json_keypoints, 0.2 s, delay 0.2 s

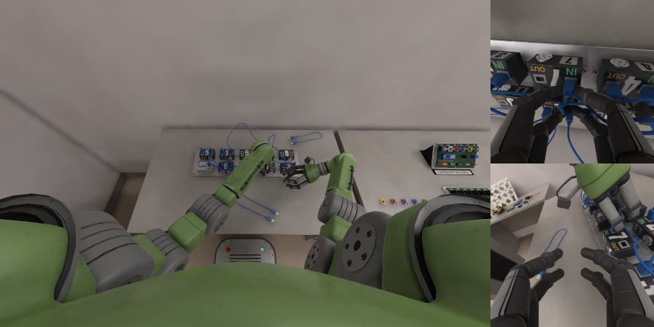R 424 -204 110, -8 86 -50, 95 -9 -31, 26, tips 18 -21 146, 18 21 146, -18 21 147, -18 -22 146. L 551 -93 71, 37 -11 -92, 1 99 -11, 8, tips 18 6 145, 18 -18 144, -18 -5 147, -18 4 147. Base. Head 0 60. Camera 96 0 840, 50 0 -87, 0 -100 0
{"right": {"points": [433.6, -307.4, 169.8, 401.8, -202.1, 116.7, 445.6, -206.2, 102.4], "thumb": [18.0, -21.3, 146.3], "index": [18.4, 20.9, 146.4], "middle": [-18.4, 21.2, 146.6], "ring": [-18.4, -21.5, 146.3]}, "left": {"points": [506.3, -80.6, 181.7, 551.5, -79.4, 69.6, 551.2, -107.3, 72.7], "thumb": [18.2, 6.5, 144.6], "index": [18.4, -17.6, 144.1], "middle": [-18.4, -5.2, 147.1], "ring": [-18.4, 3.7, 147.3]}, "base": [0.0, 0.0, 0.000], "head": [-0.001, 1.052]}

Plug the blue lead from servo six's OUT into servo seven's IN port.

{"right": {"points": [434.5, -307.9, 169.1, 402.4, -202.5, 116.2, 446.6, -206.6, 101.7], "thumb": [18.0, -21.5, 145.8], "index": [18.4, 20.7, 146.5], "middle": [-18.4, 21.3, 146.5], "ring": [-18.4, -21.7, 146.2]}, "left": {"points": [505.4, -81.2, 174.8, 550.4, -83.4, 63.1, 550.3, -103.3, 65.3], "thumb": [18.7, -21.2, 126.9], "index": [18.4, 21.2, 121.4], "middle": [-18.4, 38.6, 112.1], "ring": [-18.4, -40.0, 110.4]}, "base": [0.0, -0.1, 0.000], "head": [-0.003, 1.053]}
